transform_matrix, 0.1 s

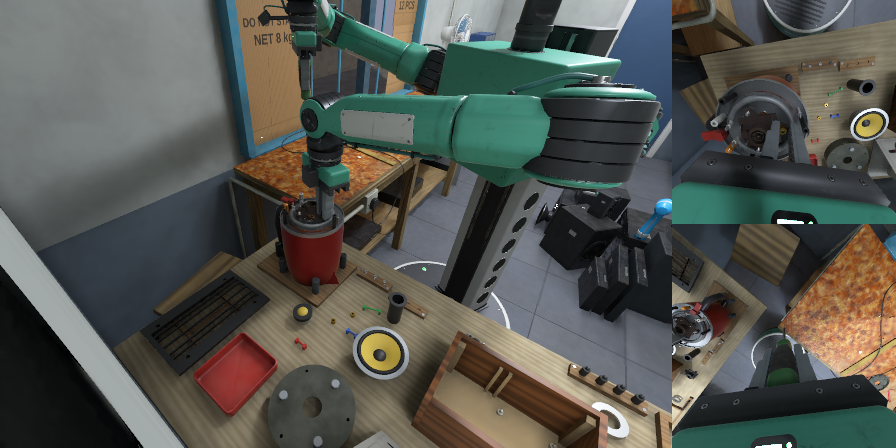R 499 -296 402, 0 0 -100, -26 -97 0, 29. L 592 23 215, 0 0 -100, -9 100 0, 13. Base. Camera 837 516 602, -39 -69 -61, -88 46 4
right matrix: 0.967 -0.256 -0.003 0.499 -0.256 -0.967 -0.004 -0.296 -0.001 0.004 -1.000 0.402; gripper: 0.029
left matrix: -0.995 -0.095 0.000 0.592 -0.095 0.995 0.002 0.023 0.000 0.002 -1.000 0.215; gripper: 0.013
base: 0.000 0.000 0.000

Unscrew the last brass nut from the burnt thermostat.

right matrix: 0.967 -0.256 -0.003 0.499 -0.256 -0.967 -0.004 -0.296 -0.002 0.004 -1.000 0.402; gripper: 0.000
left matrix: -0.996 -0.094 0.001 0.592 -0.094 0.996 0.003 0.022 -0.001 0.003 -1.000 0.220; gripper: 0.024
